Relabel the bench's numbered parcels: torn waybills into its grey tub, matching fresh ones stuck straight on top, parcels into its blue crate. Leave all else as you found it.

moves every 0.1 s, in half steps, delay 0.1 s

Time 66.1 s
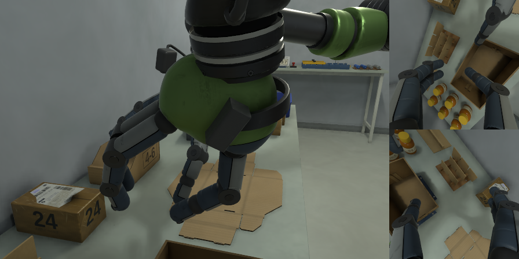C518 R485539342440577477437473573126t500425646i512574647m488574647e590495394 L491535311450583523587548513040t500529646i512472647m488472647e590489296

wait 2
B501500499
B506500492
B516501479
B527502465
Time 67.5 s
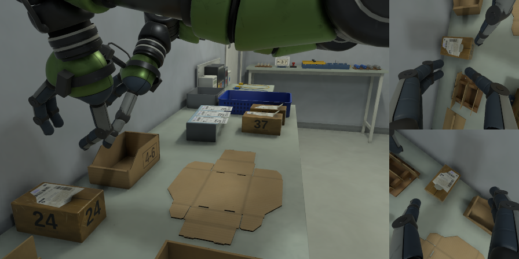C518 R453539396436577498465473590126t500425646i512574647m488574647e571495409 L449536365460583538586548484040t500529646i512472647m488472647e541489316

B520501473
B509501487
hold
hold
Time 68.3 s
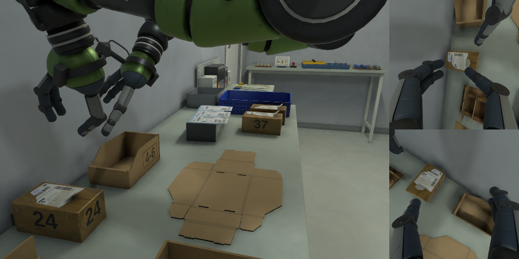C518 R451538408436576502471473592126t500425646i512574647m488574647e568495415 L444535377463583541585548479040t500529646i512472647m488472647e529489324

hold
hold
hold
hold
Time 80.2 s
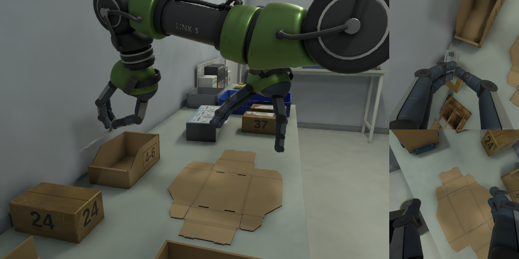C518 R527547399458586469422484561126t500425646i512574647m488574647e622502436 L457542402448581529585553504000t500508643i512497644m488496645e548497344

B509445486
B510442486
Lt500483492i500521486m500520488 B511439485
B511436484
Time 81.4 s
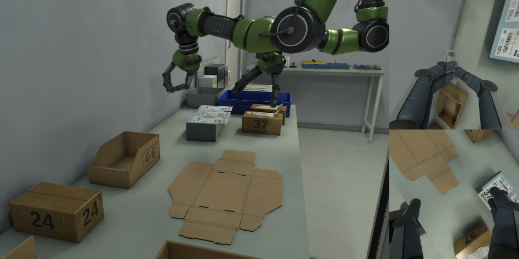C518 R549547493454585475432484571126t500425646i512574647m488574647e647502514 L481542507453581536584553492000t500508643i512497644m488496645e561497434

B512427482
B512428482
B512429482
B512431482
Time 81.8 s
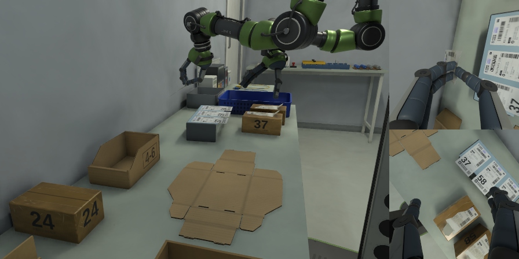C518 R561547528453585478436484575126t500425646i512574647m488574647e660502543 L493542545455581538584553487000t500508643i512497644m488496645e569497467

B511433483
B511436484
B511438485
B511442485
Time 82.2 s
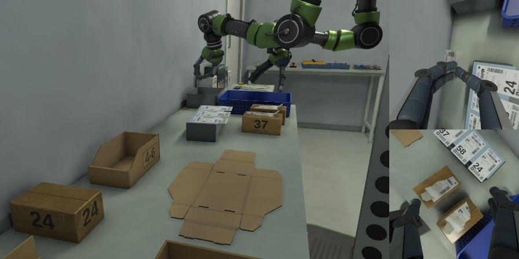C518 R573547558452585480439484578126t500425646i512574647m488574647e673502569 L506542578457581540583553483000t500508643i512497644m488496645e579497498

B510445486
B509449487
B508453488
B507457489
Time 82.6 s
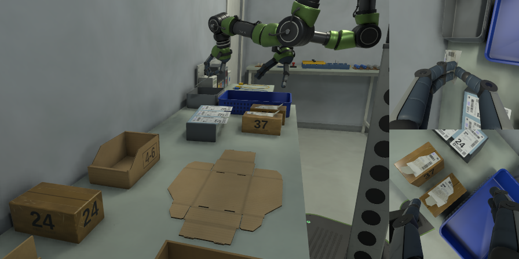C518 R584547582451585482443484580126t500425646i512574647m488574647e685502590 L518542605458581542582553480000t500508643i512497644m488496645e588497523

B507461490
B506466492
B505472493
B504477494
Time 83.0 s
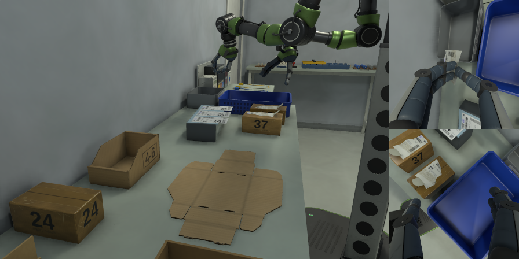C518 R592547599451585483445484582126t500425646i512574647m488574647e694502604 L527542624459581543582553478000t500508643i512497644m488496645e595497540

B504482495
B503487497
B501492498
hold
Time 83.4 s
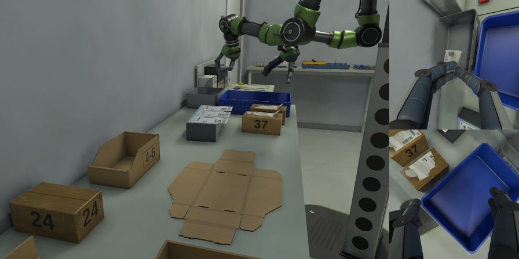C518 R596547606451585484446484583126t500425646i512574647m488574647e698502611 L531542632460581543581553477000t500508643i512497644m488496645e598497548

hold
hold
hold
hold
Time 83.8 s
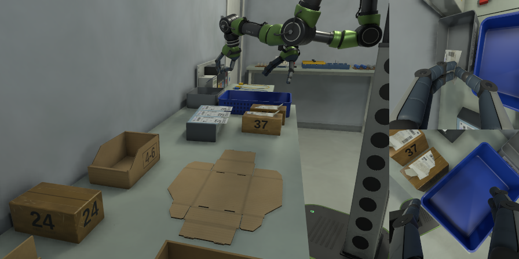C518 R596547606451585484446484583126t500425646i512574647m488574647e699502612 L531542631460581544582553477000t500508643i512497644m488496645e599497549

hold
Lt500484493i500521486m500520487
hold
hold
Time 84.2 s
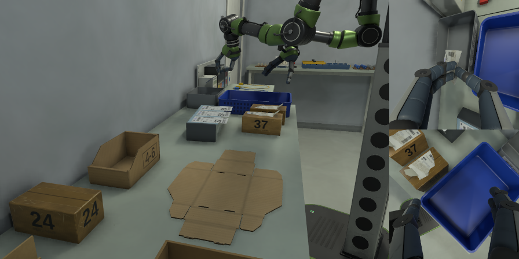C518 R596547606451585484446484583126t500425646i512574647m488574647e698502612 L531542632460581544582553477000t500508644i512497644m488497645e598497549

L495502509
L487506524
L474508551
L464512571
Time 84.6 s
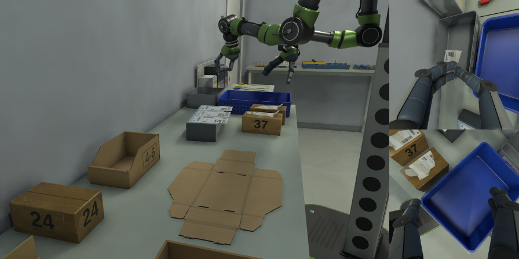C518 R596547606451585484446484583126t500425646i512574647m488574647e698502612 L530543634460581544581553477000t500508644i512497644m488497645e597497550

L456518591
L453526595500498500500
L462542577
L477558549
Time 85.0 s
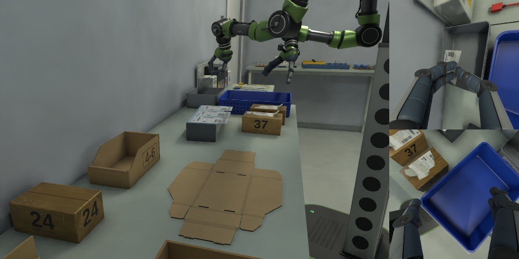C518 R596547606451585484446484583126t500425646i512574647m488574647e698502612 L522547649460581543582553477000t500508644i512497644m488497645e589490562

L491572522
L498576505
L502570499
L501560497
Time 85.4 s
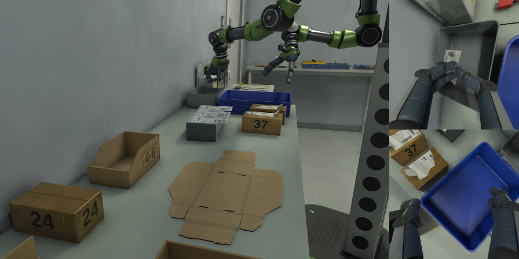C518 R596547606451585484446484583126t500425646i512574647m488574647e699502612 L520559654460581543582553477000t500508644i512497644m488497645e583484569

L501544497
L502530499
hold
L502506499
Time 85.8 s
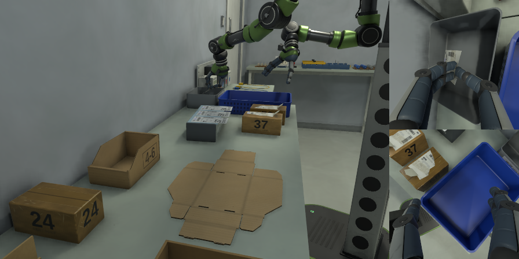C518 R596547606451585484446484583126t500425646i512574647m488574647e699502612 L520567654460581543582553477000t500508644i512497644m488497645e581482572

hold
L501498497
hold
hold
Lt500492497i500512494m500511494
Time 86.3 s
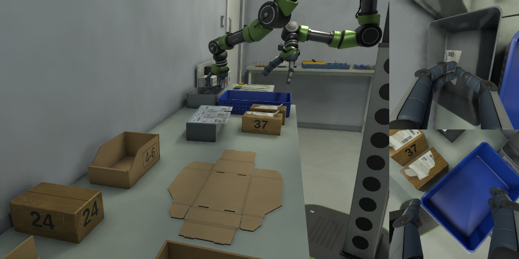C518 R596547606451585484446484583126t500425646i512574647m488574647e699502612 L520567654460581543582553477000t500508644i512497644m488497645e581481572

L502496499t500501500i500501500m500501500
L502494499t500502500i500499500m500499500
Lt500503500i500498500m500497500
L504494498t500503499i500496499m500496499
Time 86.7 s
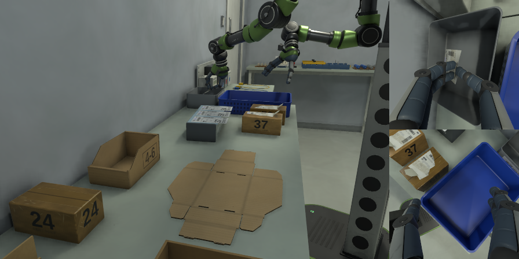C518 R596547606451585484446484583126t500425646i512574647m488574647e699502612 L520567654460581543582553477000t500511644i512495645m488495645e581481572

L503490496t500508500i500489500m500489500
L506474495t500517501i500480501m500481501
L508456489i500481502m500482502
L513444487t500510501m500487501
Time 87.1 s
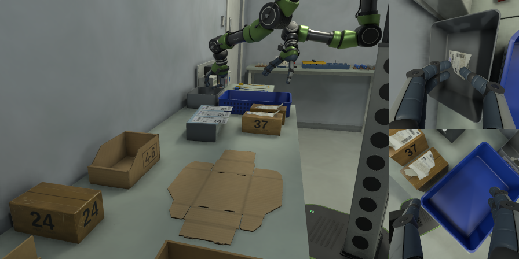C518 R596547606451585484446484583126t500425646i512574647m488574647e699502612 L520564653460581543582553477024t500522645i512482645m488482646e581482571

L513442485
L510458488
hold
Li500499500
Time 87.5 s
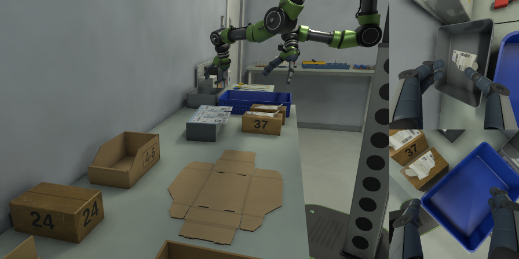C518 R596547606451585484446484583126t500425646i512574647m488574647e699502612 L522556651460581543582553477039t500529645i512473646m488473646e585487567

hold
hold
hold
L511498490
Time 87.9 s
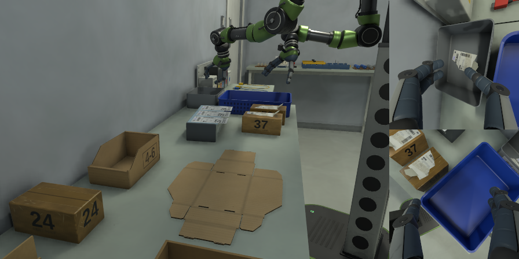C518 R596547606451585484446484583126t500425646i512574647m488574647e699502612 L522556651460581543582553477039t500529645i512472646m488473646e586487566

L520498477
L537500457497500499500
L553500436496500497500
L576500409494500496500
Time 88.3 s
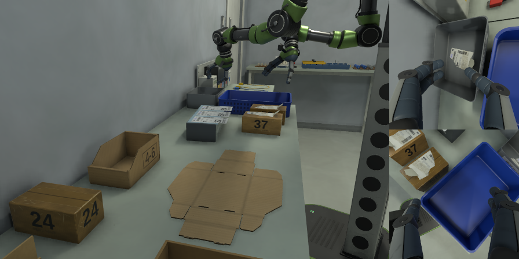C518 R596547606451585484446484583126t500425646i512574647m488574647e699502612 L525556647460581543582553477039t500529645i512472646m488473646e588489563

L594500387493500495500
L606502372493500495500
L612502365493500495500
L613502364493498495500
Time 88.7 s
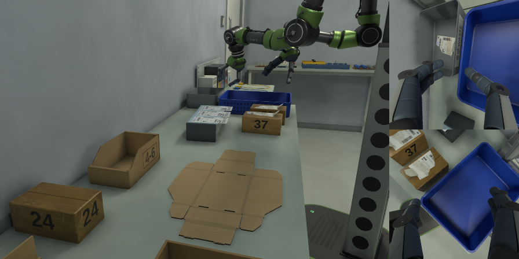C518 R596547606451585484446484583126t500425646i512574647m488574647e699502612 L541556629462584540583549475039t500529645i512472646m488473646e601498548

L613502364493498495500
L613502364492498493500
L615502363492500493500
L613502364492500493500
